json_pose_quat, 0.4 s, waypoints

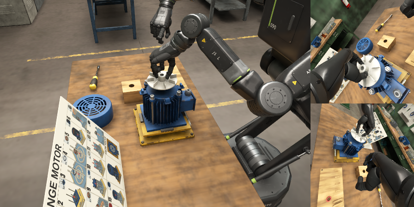R 496 -170 264, 0 0 -100, 58 82 0, 24, tips 17 19 106, 17 74 107, 6 44 74, -10 40 66, -21 39 60. L 559 58 243, 0 0 -100, -92 39 0, 13, tips 15 -27 124, 15 -64 125, 7 -45 63, -10 -43 56, -22 -42 51. Base. Camera 720 756 702, -15 -76 -64, -98 20 -1
{"right": {"position": [0.496, -0.170, 0.264], "rotation": [0.000, -0.302, -0.953, 0.002], "gripper": 0.024, "thumb": [0.017, 0.019, 0.106], "index": [0.017, 0.074, 0.107], "middle": [0.006, 0.044, 0.074], "ring": [-0.010, 0.040, 0.066], "little": [-0.021, 0.039, 0.060]}, "left": {"position": [0.559, 0.058, 0.243], "rotation": [0.000, -0.553, 0.833, 0.001], "gripper": 0.013, "thumb": [0.015, -0.027, 0.124], "index": [0.015, -0.064, 0.125], "middle": [0.007, -0.045, 0.063], "ring": [-0.010, -0.043, 0.056], "little": [-0.022, -0.042, 0.051]}, "base": [0.000, 0.000, 0.000]}

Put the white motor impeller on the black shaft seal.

{"right": {"little": [-0.021, 0.039, 0.059]}, "left": {"position": [0.560, 0.058, 0.218], "rotation": [0.002, -0.557, 0.831, -0.002], "gripper": 0.000, "thumb": [0.016, -0.042, 0.120], "index": [0.017, -0.050, 0.121], "ring": [-0.011, -0.042, 0.056]}}
